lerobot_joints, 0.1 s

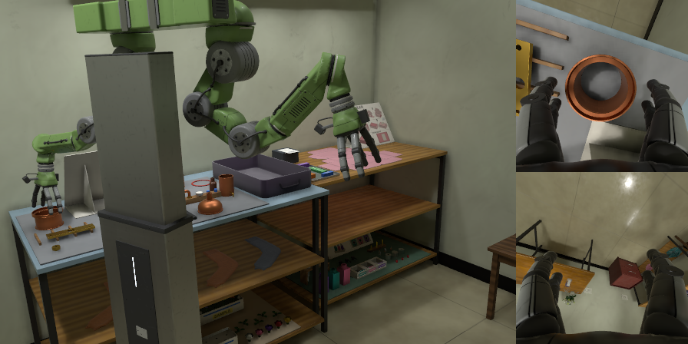R joints 87 -39 87 86 116 154 24, 104 -567 1156, 3 -34 -94, 100 8 0, 126, tips 18 -74 147, 18 74 147, -18 74 147, -18 -74 147. L joints 95 24 29 28 143 96 -39, 4 722 863, -14 1 -99, 11 99 0, 126, tips 18 74 147, 18 -74 147, -18 -74 147, -18 74 147. Torso joints 833. Base. Camera -955 -976 1454, 80 55 -26, 56 -83 -4
{"right_j1.pos": 86.7, "right_j2.pos": -38.7, "right_j3.pos": 87.1, "right_j4.pos": 86.4, "right_j5.pos": 115.8, "right_j6.pos": 153.6, "right_j7.pos": 24.1, "right_grip.pos": 100, "right_thumb_x.pos": 18.4, "right_thumb_y.pos": -73.9, "right_thumb_z.pos": 146.6, "right_index_x.pos": 18.4, "right_index_y.pos": 73.7, "right_index_z.pos": 146.7, "right_middle_x.pos": -18.4, "right_middle_y.pos": 73.7, "right_middle_z.pos": 146.7, "right_ring_x.pos": -18.4, "right_ring_y.pos": -73.7, "right_ring_z.pos": 146.7, "left_j1.pos": 94.6, "left_j2.pos": 24.2, "left_j3.pos": 29.2, "left_j4.pos": 27.9, "left_j5.pos": 143.1, "left_j6.pos": 95.8, "left_j7.pos": -38.7, "left_grip.pos": 100, "left_thumb_x.pos": 18.3, "left_thumb_y.pos": 73.9, "left_thumb_z.pos": 146.6, "left_index_x.pos": 18.4, "left_index_y.pos": -73.7, "left_index_z.pos": 146.8, "left_middle_x.pos": -18.4, "left_middle_y.pos": -74.0, "left_middle_z.pos": 146.7, "left_ring_x.pos": -18.4, "left_ring_y.pos": 73.8, "left_ring_z.pos": 146.6, "t1.pos": 832.9, "forward.pos": 0.0, "left.pos": 0.0, "turn_left.pos": 0.0}

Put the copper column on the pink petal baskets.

{"right_j1.pos": 86.7, "right_j2.pos": -38.6, "right_j3.pos": 87.0, "right_j4.pos": 86.4, "right_j5.pos": 115.9, "right_j6.pos": 153.6, "right_j7.pos": 24.1, "right_grip.pos": 100, "right_thumb_x.pos": 18.4, "right_thumb_y.pos": -73.8, "right_thumb_z.pos": 146.7, "right_index_x.pos": 18.4, "right_index_y.pos": 73.6, "right_index_z.pos": 146.7, "right_middle_x.pos": -18.4, "right_middle_y.pos": 73.6, "right_middle_z.pos": 146.7, "right_ring_x.pos": -18.4, "right_ring_y.pos": -73.6, "right_ring_z.pos": 146.7, "left_j1.pos": 94.8, "left_j2.pos": 26.4, "left_j3.pos": 25.4, "left_j4.pos": 26.9, "left_j5.pos": 144.6, "left_j6.pos": 92.0, "left_j7.pos": -37.0, "left_grip.pos": 100, "left_thumb_x.pos": 18.3, "left_thumb_y.pos": 74.3, "left_thumb_z.pos": 147.0, "left_index_x.pos": 18.4, "left_index_y.pos": -73.7, "left_index_z.pos": 146.8, "left_middle_x.pos": -18.4, "left_middle_y.pos": -74.0, "left_middle_z.pos": 146.7, "left_ring_x.pos": -18.4, "left_ring_y.pos": 73.7, "left_ring_z.pos": 146.6, "t1.pos": 833.0, "forward.pos": -0.2, "left.pos": 0.1, "turn_left.pos": 0.0}
